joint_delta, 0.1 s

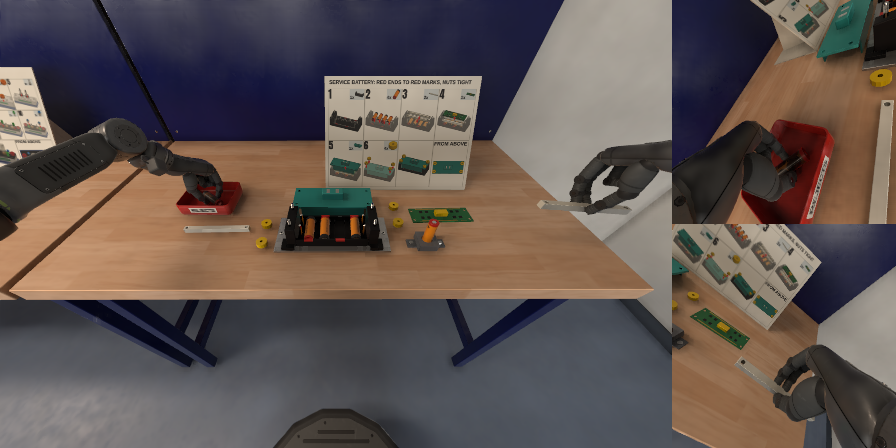R joints 147 84 -113 103 88 -76 19, 476 -453 153, 0 0 -100, 100 0 0, 7, tips 15 35 124, 24 57 125, 6 56 125, -10 43 56, -22 42 51. L joints 107 50 -100 60 117 -56 -37, 659 348 22, 1 0 -100, -77 64 0, 9, tips 16 -30 124, 15 -64 125, 7 -45 63, -10 -43 56, -22 -41 51. Torso joints 180. Base. Head 0 36. Camera 165 0 413, 70 0 -71, 0 -100 0

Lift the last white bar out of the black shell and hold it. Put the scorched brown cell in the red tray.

R500500500500500500500493t500517494i498492497m499490495r500500500l501500500 L500498501497500499499502t500501500i500498500m500500500r500501500l500500500 B500500500
